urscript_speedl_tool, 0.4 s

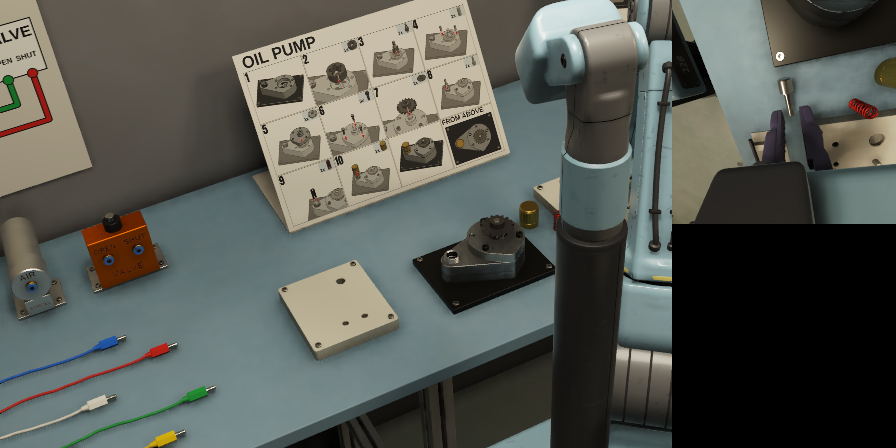R 263 932 1096, -32 94 -14, -41 0 91, 16. Camera 972, -7 61 79, 99 12 0

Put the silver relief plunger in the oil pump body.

speedl(in_tool([-0.003, -0.001, 0.007, 0.00, 0.00, 0.00]), a=5)
rq_move(197)
